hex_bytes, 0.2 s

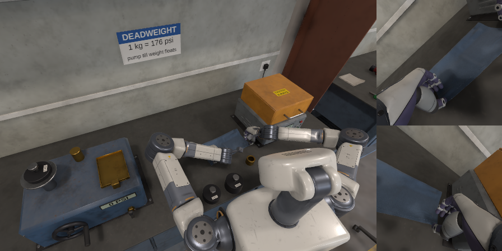R 372 922 775, -2 100 5, -28 -5 96, 25, tips 15 27 124, 21 67 126, 4 67 125, -13 67 122, -28 69 109. L 150 949 662, -2 100 6, 35 6 -93, 23, tips 15 -28 124, 21 -66 125, 4 -67 125, -12 -67 122, -28 -68 110. Base. Camera 1854, 1 72 70, 100 -1 0

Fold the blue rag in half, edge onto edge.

7F485985C83980087FBB88008008008008008008008008008008008008008008007F67F47DE7C980B95BBA2800800800800800800800800800800800800800800800800800800
